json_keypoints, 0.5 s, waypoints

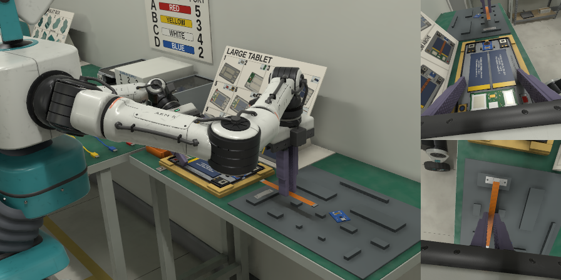R 447 -426 56, 0 1 -100, 99 -15 0, 13. L 517 -78 27, -13 -82 -56, -99 15 0, 120. Base. Camera -445 -1085 654, 65 65 -39, 69 -72 -7
{"right": {"points": [447.2, -426.8, 176.4, 430.8, -423.5, 56.4, 463.7, -428.4, 56.4]}, "left": {"points": [532.1, 19.6, 94.3, 447.8, -67.8, 26.7, 586.2, -89.1, 26.8]}, "base": [0.0, 0.0, 0.000]}

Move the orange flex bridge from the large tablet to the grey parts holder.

{"right": {"points": [439.1, -466.8, 136.4, 424.3, -464.4, 16.4, 454.1, -469.1, 16.4]}, "left": {"points": [531.8, 18.3, 88.0, 447.4, -67.4, 18.5, 585.7, -89.2, 18.5]}}
